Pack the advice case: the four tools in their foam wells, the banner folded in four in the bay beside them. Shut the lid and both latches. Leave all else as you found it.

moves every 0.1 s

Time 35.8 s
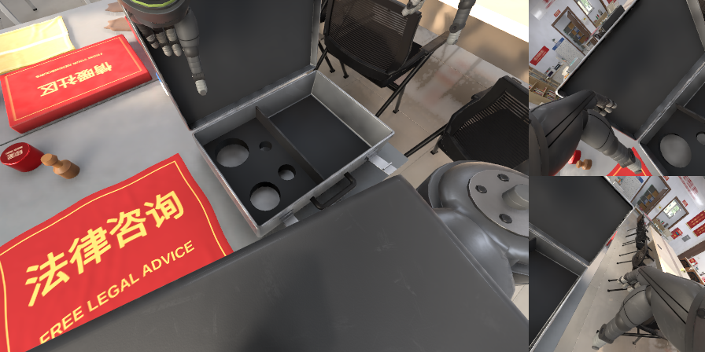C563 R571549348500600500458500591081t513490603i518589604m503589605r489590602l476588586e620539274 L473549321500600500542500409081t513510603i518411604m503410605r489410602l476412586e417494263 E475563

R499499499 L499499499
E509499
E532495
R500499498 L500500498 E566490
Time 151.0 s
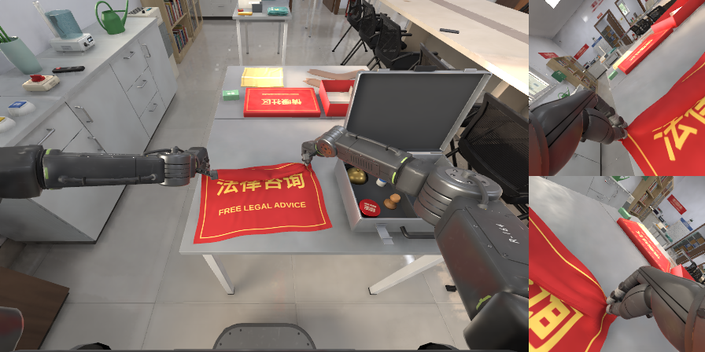C550 R540639385500600501471499596000t512531606i519540605m506541607r492534550l482533546e583576300 L454621361500597524499524403000t512470605i519461604m506460606r492464547l482465542e394552292 E500550

R509475482504507501500m498488493r500500498l500501498
R509476481505507502500r500501498
R508480482504506501500l500501498
R507486485503505501500
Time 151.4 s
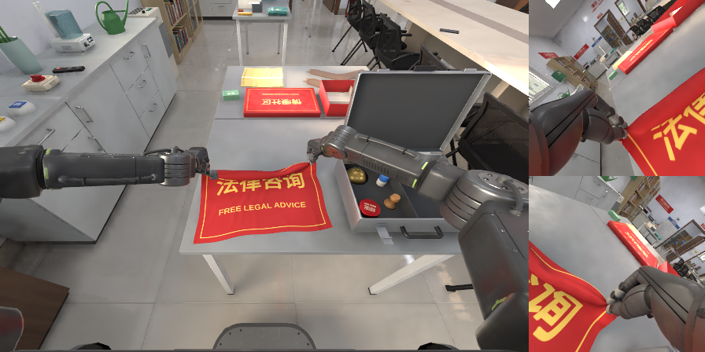C550 R543632380499600506479494597000t512531606i519540605m506541607r492534548l482534543e593574296 L454621361500597524499524403000t512470605i519462604m506460606r492464547l482465542e394552292 E500550

R504492489r500501499l500501499
R502496494
hold
Rr499501499
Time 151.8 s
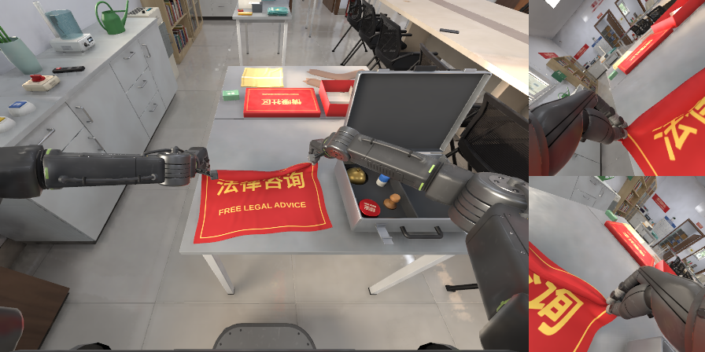C550 R543631378499600507481493598000t512531606i519540605m506541607r492535547l482535543e595574294 L454621361500597524499524403000t512470605i519462604m506460606r492464547l482465542e394552292 E500550

hold
hold
hold
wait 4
R501496495501500500500 L499499497
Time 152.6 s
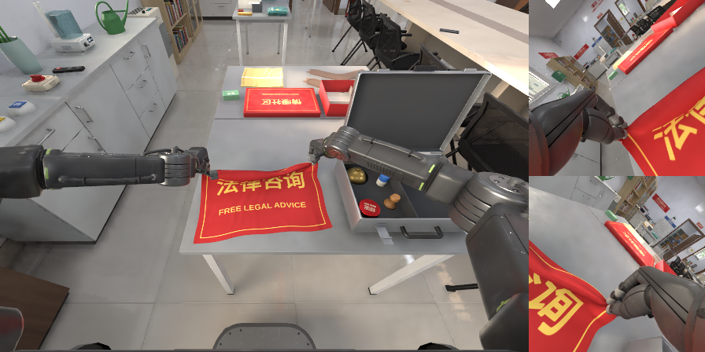C550 R543631378499600507480493598000t512531606i519540605m506541607r491536547l481535543e595574294 L454621361500597524499524403000t512470605i519462604m506460606r492464547l482465542e394552292 E500550

R501493491503501501500 L498499495
R502489486504502501500 L497499492501499501500
R502486481506503501500 L496498490501498501500
R503484478506504501500e518495487 L495498488502498500500
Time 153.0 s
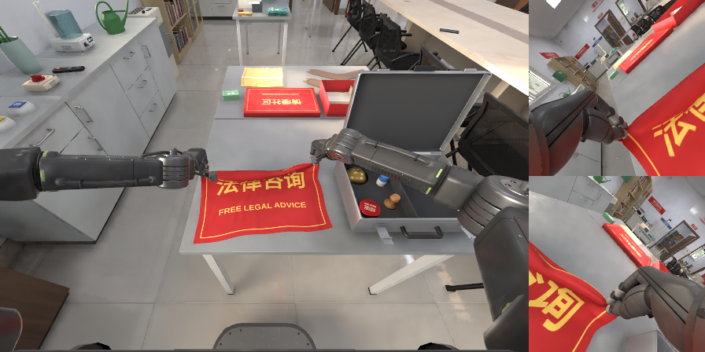C550 R544628375498599510482490598000t512531606i519540605m506541607r491536547l481535543e599573292 L454621359500597524500524403000t512470605i519461604m506460606r492464547l482465542e393552291 E500550

R502483476507504502500e518496486 L494498488502497500500
R501484476507503502500 L495499487
R500485475508503501500 L495498487501497500500e496498496
R501487475508503501500 L494498487501497500500
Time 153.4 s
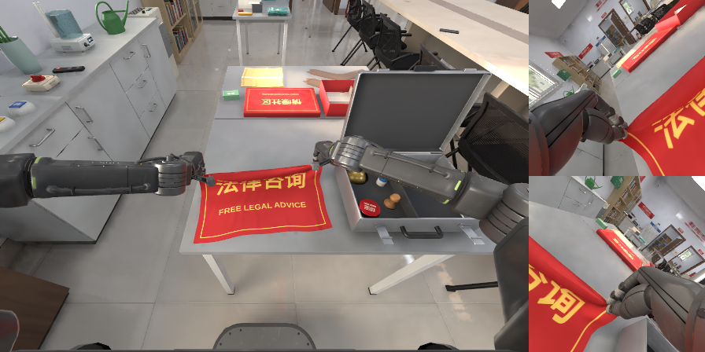C550 R544623368497598519486481597000t512531606i519540605m506541607r491536547l481535543e605572287 L452620355499597526502526403000t512470605i519461604m506460606r492464547l482465542e391553289 E500550

R501488476508503501500 L494498488
R500491479506502501500 L495499490501498500500
R499493484505501501500 L496499493
R500496490 L497499495
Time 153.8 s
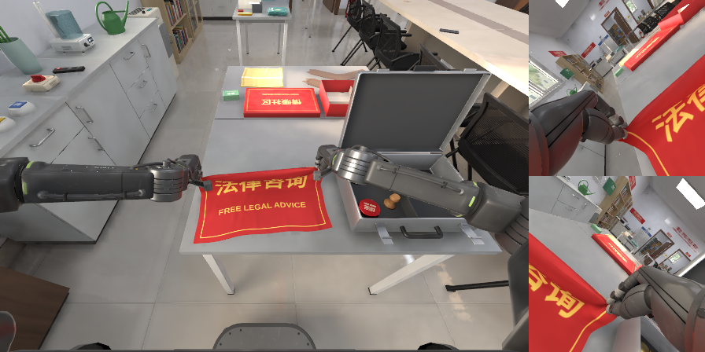C550 R544620361497597526489474596000t512531606i519540605m506541607r491536547l481535543e609573282 L450620353499596527505527404000t512470605i519461604m506460606r492464547l482465542e390553287 E500550

hold
R500499497
L500499499
hold
